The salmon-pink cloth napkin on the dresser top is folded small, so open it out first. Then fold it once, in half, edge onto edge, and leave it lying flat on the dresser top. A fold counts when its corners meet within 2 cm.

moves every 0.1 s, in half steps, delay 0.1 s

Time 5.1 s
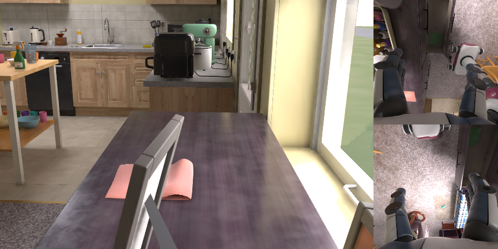C516 R311538296500600500600500496126t500425645i523574647m500574647r477574647e250463344 L419525307500600500400500504126t500576645i523426647m500426647r477426647e353454350

hold
Li500498499r500498499
Li500490495r500490495
Li500486493r500486493
Li500480489r500480489
Li500485491r500485491
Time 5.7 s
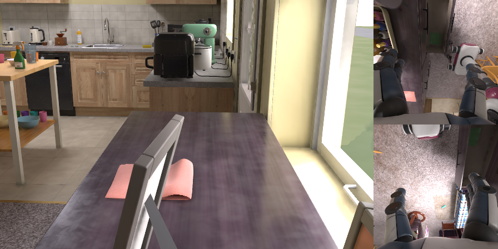C516 R311538296500600500600500496126t500425645i523574647m500574647r477574647e250463344 L419525307500600500400500504126t500576645i523415642m500426647r477415642e353454350

Li500487491r500487491
Li500491493r500491493
hold
Lt500499500m500501500
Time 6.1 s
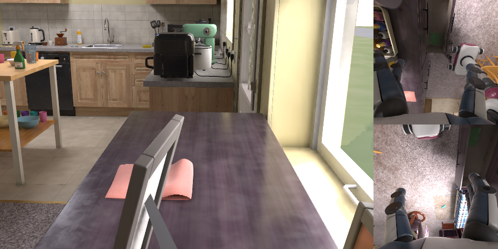C516 R311538296500600500600500496126t500425645i523574647m500574647r477574647e250463344 L419525307500600500400500504126t500576645i523399631m500426647r477399631e353454350

L504502520499494498500t500491500m500509500
L509506550496484498500t500488500m500512500
L514510585492472496500t500489500m500511500
L519512609489462496500t500491499m500511499
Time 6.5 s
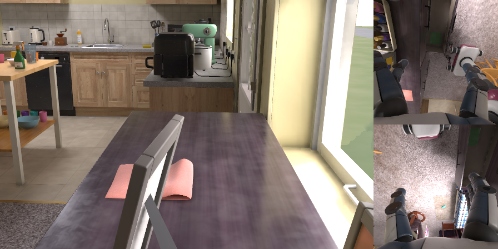C516 R311538296500600500600500496126t500425645i523574647m500574647r477574647e250463344 L420526313501600498400501496113t500567646i523398630m500436647r477398630e352453352

L521514624488456495500t500493500m500511500
L522516628488454495500t500494500m500511500e475488532
L522518628489454496500t500494500m500512500e475502505
L522518625490456495500t500493500m500512500e485508489
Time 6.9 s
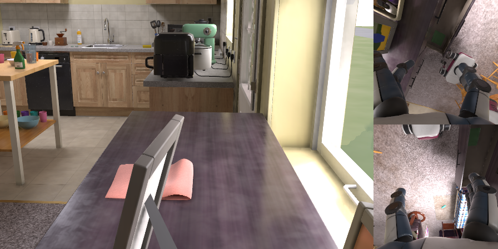C516 R311538296500600500600500495126t500425645i523574647m500574647r477574647e250463344 L425530339506599489406502465092t500559646i523398630m500449647r477398630e348449362

L525520626491456492500t500492499m500505500e498512473
L528522626491458492500t500491499m500504500e515510471
L529526625492458491500t500491500e537506476
L531530623492458491500t500491500e550496497
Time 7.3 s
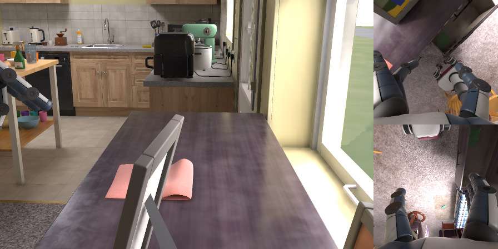C516 R311538296500600500600500496126t500425645i523574647m500574647r477574647e250463344 L430534365515598483422501438075t500550645i523398630m500457647r477398630e348450359

L534534621492460488500t500495500i500501501m500514498r500501501e563490512
L535538619494462487500t500499500i500500499m500501500r500500499e575494515
L537540618496462485500t500499500e588500512
L540544615496462485500t500498500e603510510
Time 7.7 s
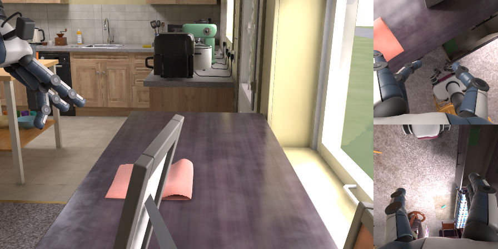C516 R311538296500600500600500496126t500425645i523574647m500574647r477574647e250463344 L438541390527595483443501418064t500545645i523399631m500464646r477399631e361448362

L541546614496462485500e620522509
L541546614496462485500i500498498r500498498e633536508
L541546614496462483500e641550512
L544548614497462481500i500498498r500498498e646568518
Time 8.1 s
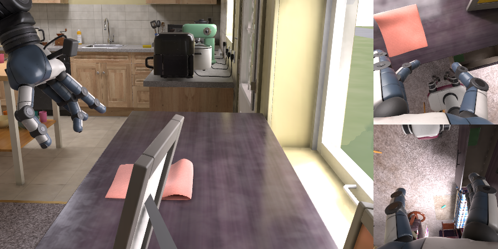C516 R311538296500600500600500496126t500425645i523574647m500574647r477574647e250463344 L446551414540591487467501406066t500543645i523402633m500459647r477402633e385452365

L541544604497466484500e634576523
L534538589498472486500i500498498r500498498e610576525
L527528569498478488500e582568520
L521520553499484490500e563560512
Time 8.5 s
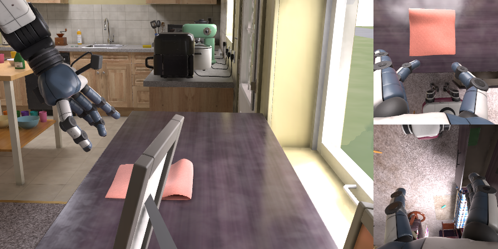C516 R312538296500600500600500496126t500425645i523574647m500574647r477574647e250463344 L454560434551586495490500401066t500543645i523404635m500459647r477404635e413466370

L513512534500490494500e539540506
Li500495496r500495496e517518501
hold
Li500496497r500496497
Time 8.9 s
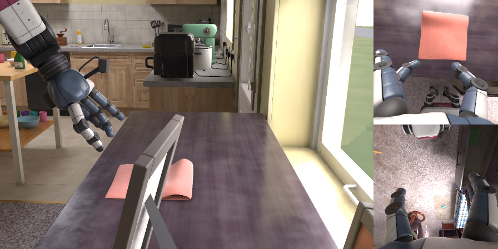C516 R312538296500600500600500496126t500425645i523574647m500574647r477574647e250463344 L456562440554584497496500400066t500543645i523403634m500459647r477403634e422475372

Li500496496r500496496
L506504500500496503500i500497497r500497497e505512490
L513508500499490508500i500497497r500497497e515530477
L518516500497484515500e516534473
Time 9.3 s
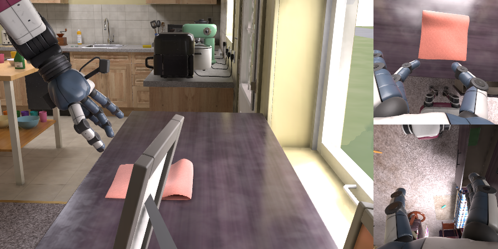C516 R311538296500600500600500496126t500425645i523574647m500574647r477574647e250463344 L457562440553585498498500400066t500543645i523399630m500459647r477399630e422476371

L523522499496480519500e513528478
L524526501497478521500
L527526501498476523500
L524530501498480520500
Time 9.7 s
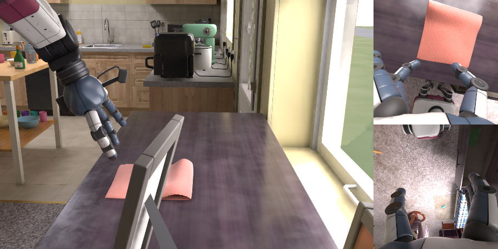C516 R311538296500600500600500496126t500425645i523574647m500574647r477574647e250463344 L461567440540592503513498401066t500543645i523398629m500459647r477398629e425482367

L520534499497486515500
L513532500499492508500
L506524500
L500516500500500500500
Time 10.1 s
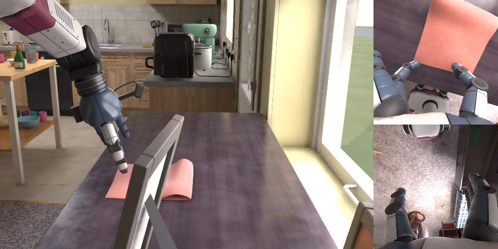C516 R311538296500600500600500496126t500425645i523574647m500574647r477574647e250463344 L465574440531595506522499402066t500543645i523398629m500459647r477398629e428486366

hold
hold
hold
L500500500
L500504500
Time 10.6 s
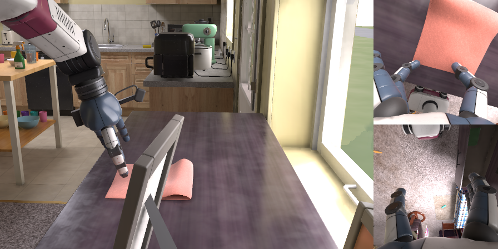C516 R311538296500600500600500496126t500425645i523574647m500574647r477574647e250463344 L465575440531595505522499402066t500543645i523398629m500459647r477398629e428487367

L500506500
L500506500
L500506500
L500508500
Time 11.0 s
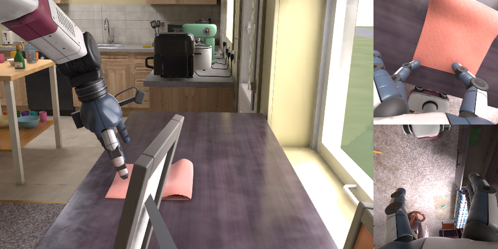C516 R311538296500600500600500496126t500425645i523574647m500574647r477574647e250463344 L465576440531595506522499402066t500543645i523398629m500459647r477398629e429487367

L500508500
L500508500
L500508500
L500508500
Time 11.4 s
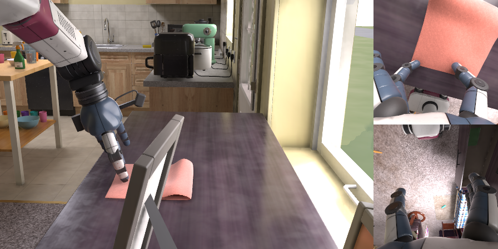C516 R311538296500600500600500496126t500425645i523574647m500574647r477574647e250463344 L465578440531595505522499402066t500543645i523398629m500459647r477398629e429488368

L500506500
L500500500
hold
hold
L500500500
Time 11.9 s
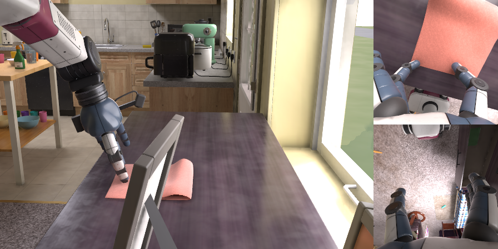C516 R311538296500600500600500496126t500425645i523574647m500574647r477574647e250463344 L465578440531595506522499402066t500543645i523398629m500459646r477398629e429488368

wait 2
Lt500493500m500508500
L500502497t500488500m500512500
L502502493t500488500m500512500
L501500492t500488500m500512500
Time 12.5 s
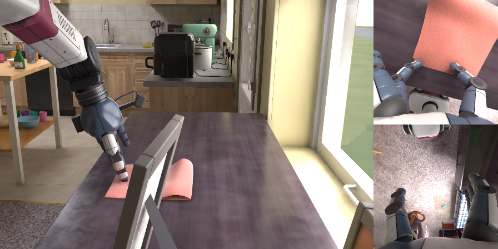C516 R311538296500600500600500496126t500425645i523574647m500574647r477574647e250463344 L465578440531595506522499402053t500537645i523398629m500466647r477398629e429488368

L502502493t500495499m500507499
L502502493t500483495i500504504m500525492r500504504
L502502493t500472490i500506505m500539482r500506505
L502502493t500472489i500506505m500537482r500506505
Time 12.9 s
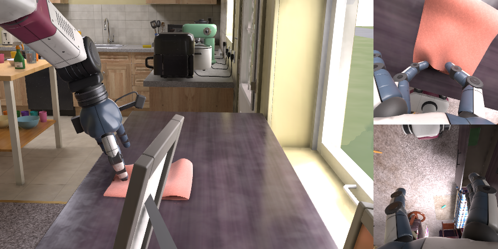C516 R311538296500600500600500496126t500425645i523574647m500574647r477574647e250463344 L465578438531595505522499402023t500525643i523399630m500484643r477399630e428487367

L502500493t500481494i500506505m500519492r500506505
L502502493t500489498i500506505m500508499r500506505
L503502495t500496500i500507505m500500503r500507505
L503502495t500498501i500506504m500498504r500506504
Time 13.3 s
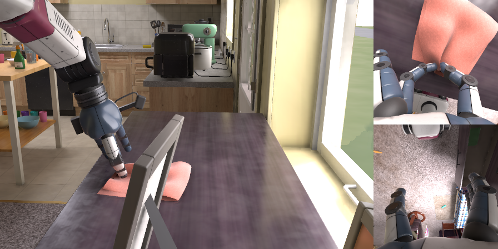C516 R311538296500600500600500496126t500425645i523574647m500574647r477574647e250463344 L465578437531595506522499402001t500514642i523406637m500495640r477406637e428487366

L503502495t500499501m500497504
Lt500500501i500504502m500496503r500504502
Li500502501r500502501
Lt500500501m500497501
Lt500501501i500498498m500497501r500498498
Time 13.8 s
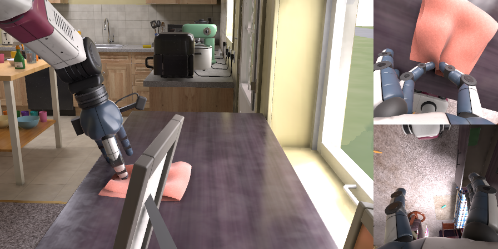C516 R311538296500600500600500496126t500425645i523574647m500574647r477574647e250463344 L466578436531595506522499402006t500514643i523413641m500491644r477413641e427486365

Li500495497r500495497
Lt500502501i500493495m500498501r500493495
Li500493495m500498501r500493495
Li500494496r500494496
Li500495497r500495497
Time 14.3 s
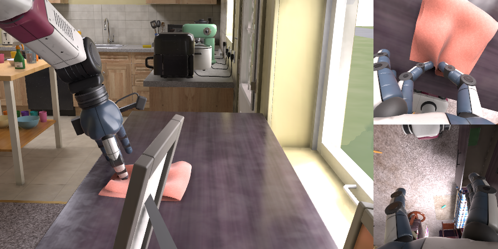C516 R311538296500600500600500496126t500425645i523574647m500574647r477574647e250463344 L466578436531595505522499402009t500514644i523407637m500488645r477407637e427486365

Lt500503501i500497498m500498501r500497498
L498500501t500511502i500498498m500489502r500498498
L500500503t500522501i500497497m500478501r500497497
L498502504t500526501m500474500
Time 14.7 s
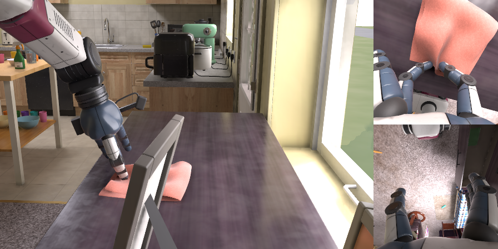C516 R311538296500600500600500496126t500425645i523574647m500574647r477574647e250463344 L466578436531595505522499402014t500516644i523403634m500485646r477402634e427486365

L500502506t500524499i500496497m500478499r500493494
L500502506t500520499m500483499
Lt500515499i500496496m500488499r500496496
L498500504t500506500i500497497m500495500r500498498
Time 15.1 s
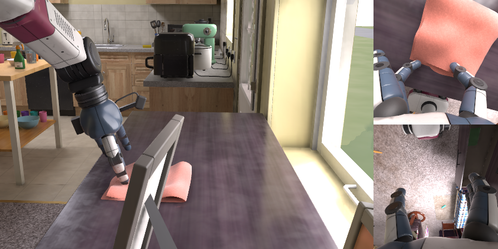C516 R311538296500600500600500496126t500425645i523574647m500574647r477574647e250463344 L465578437531595505522498402065t500542645i523401632m500459646r477399631e428487366

L498500504m500499500
L500502506t500489500i500500501m500515500r500502501
Lt500478498i500505504m500531495r500506505
L500500503t500469494i500506505m500543488r500506505
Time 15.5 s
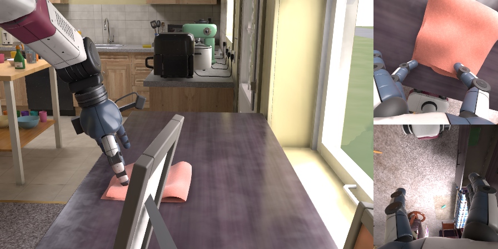C516 R311538296500600500600500496126t500425645i523574647m500574647r477574647e250463344 L465578438531595506522499402073t500547645i523398630m500456646r477398630e428487367

L498500504t500473494i500508507m500533490r500506505
L500502506t500482497i500505504m500514497r500506505
L500502506t500492500i500504503m500499504r500507505
Lt500498502m500493506r500507504
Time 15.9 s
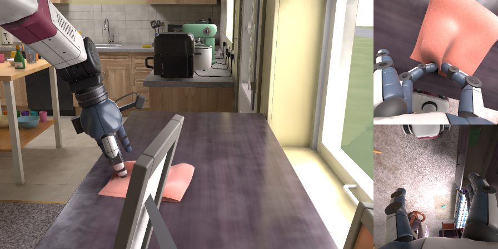C516 R311538296500600500600500496126t500425645i523574647m500574647r477574647e250463344 L465579439531595505522499402005t500518640i523407638m500495637r477405636e429487367

L498500504t500500503m500493505r500507504
L500500506r500507504
Lt500501502i500498499m500496502
L500502503i500496497r500501500
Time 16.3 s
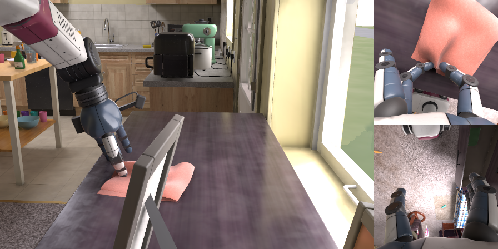C516 R311538296500600500600500496126t500425645i523574647m500574647r477574647e250463344 L465578440531595505522499402011t500517643i523410640m500488644r477413641e429488368

Lt500501501i500495496m500498502r500496498
Li500494495m500498501r500493496
Li500493495r500492495
Li500493494r500493495
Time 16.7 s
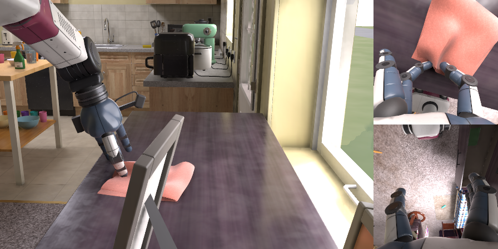C516 R311538296500600500600500496126t500425645i523574647m500574647r477574647e250463344 L465578440531595505522499402014t500517644i523409638m500485646r477411639e429488368

L500500500t500502501i500492494m500498501
L500502500t500509501i500493494m500490501r500495496
Lt500520501m500480501r500493495
Lt500523501i500493494m500477501r500493495
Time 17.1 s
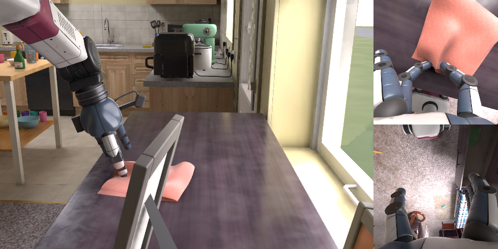C516 R311538296500600500600500496126t500425645i523574647m500574647r477574647e250463344 L465578440531595505522499402019t500519644i523403634m500482646r477404635e429488368

Lt500522500i500496496m500480500
Lt500518499i500496496m500485499
Lt500514499m500490499r500499499
Lt500510499m500493499
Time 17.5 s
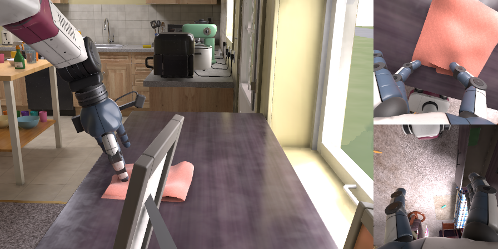C516 R311538296500600500600500496126t500425645i523574647m500574647r477574647e250463344 L465578440531595505522499402063t500540645i523399631m500460647r477399630e429488368

Lm500496500
Lt500493500i500501501m500509500r500499499
Lt500482500i500504503m500523498r500502502
L502500499t500472497i500506505m500537492r500505504
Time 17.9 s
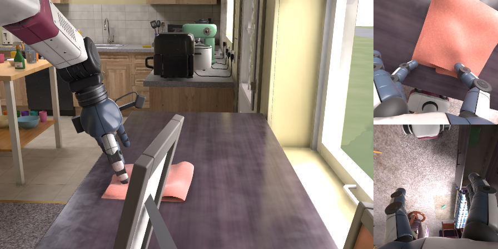C516 R311538296500600500600500496126t500425645i523574647m500574647r477574647e250463344 L465578440531595506522499402075t500548644i523398629m500456646r477399631e429488368

Lt500473495i500506505m500534490r500507506
L500500500t500507501i500497498m500485503r500496497
Lt500517503i500495496
Lt500518503i500495496
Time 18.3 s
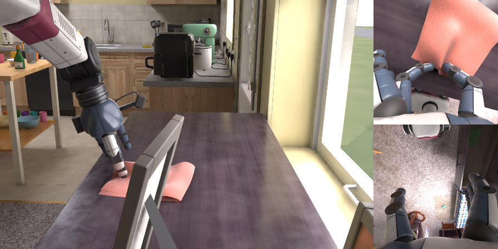C516 R311538296500600500600500496126t500425645i523574647m500574647r477574647e250463344 L465578440531595505522499402020t500524642i523402633m500487641r477404635e429488368

L500498500t500511501m500488501
Lt500507500m500494500
Lt500505500m500497500
Lt500501500m500499500
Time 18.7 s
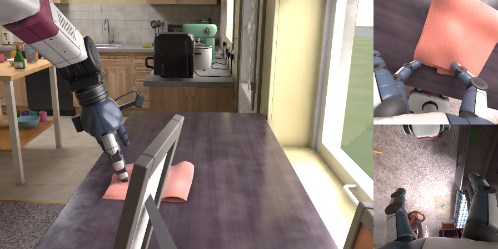C516 R311538296500600500600500496126t500425645i523574647m500574647r477574647e250463344 L465578440531595505522498402064t500542645i523397629m500460647r477398629e429488368

L500498500t500496500m500504500
L500490500t500488500m500512500
L500482500t500488500
L502480506498500507500t500495500m500508499
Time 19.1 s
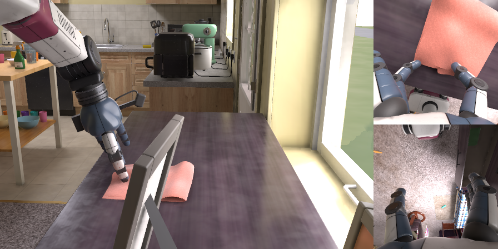C516 R311538296500600500600500496126t500425645i523574647m500574647r477574647e250463344 L465577440531595505522499402060t500540645i523397629m500463647r477398629e429487368

L503482513496500514500t500482496i500503502m500526492r500504504
L504488517494500518500t500497499i500501500m500504499r500500499
L504496517493500519500t500487497i500502502m500515496r500503503
L503504513496502514500t500503501i500498498m500489503r500498498
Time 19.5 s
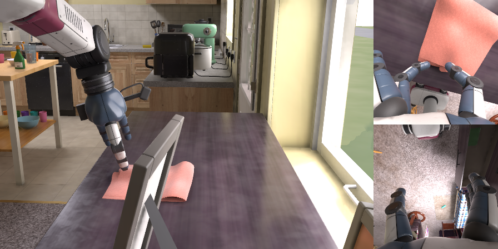C516 R311538296500600500600500496126t500425645i523574647m500574647r477574647e250463344 L465574442523597503522498402027t500527644i523400631m500483643r477400631e430489369

L501512507498500507500
L501510502500500503500
Li500496497r500497497
L500500500i500496496r500497498
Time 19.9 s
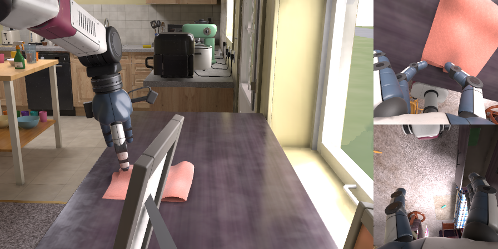C516 R311538296500600500600500496126t500425645i523574647m500574647r477574647e250463344 L465575444516599501522497402037t500528644i523401632m500474646r477400632e433492372

hold
L500500500t500502500i500496497m500498500r500497497
L501504502
L500506503r500499499
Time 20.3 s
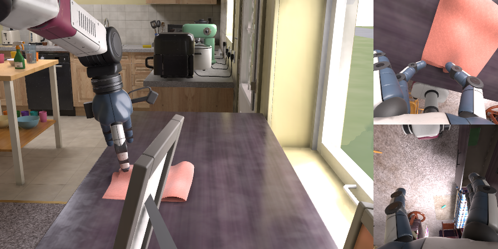C516 R311538296500600500600500496126t500425645i523574647m500574647r477574647e250463344 L465575444516599501522498402040t500530645i523400632m500472646r477398630e432492372

L498508501i500499499
L498506501
L500506500
L500506500
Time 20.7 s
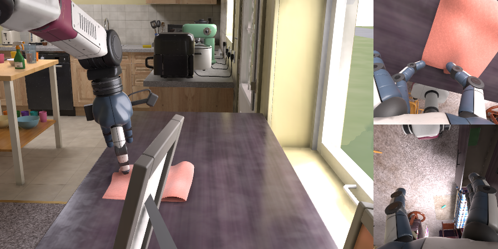C516 R311538296500600500600500496126t500425645i523574647m500574647r477574647e250463344 L465577444516599501522498402043t500531645i523397629m500471646r477397629e433492373

L500508500
L500508500
L500508500
L500508500
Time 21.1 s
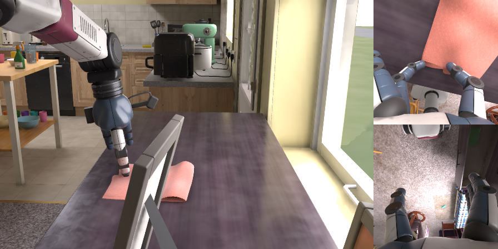C516 R311538296500600500600500496126t500425645i523574647m500574647r477574647e250463344 L465578444516599501522498402043t500531645i523397629m500471646r477397629e433492373

L500500500t500501501m500499501
hold
Lt500501501
hold
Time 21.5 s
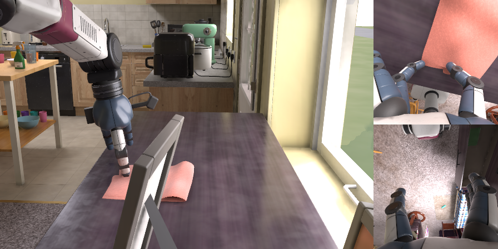C516 R311538296500600500600500496126t500425645i523574647m500574647r477574647e250463344 L465578444516599501522497402044t500531645i523397629m500470647r477397629e433492373

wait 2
Lt500502500
Lt500497500m500504500
L500502497t500495500m500506500
L502502496
L502502496t500495500m500506500
L502502493t500495500m500506500
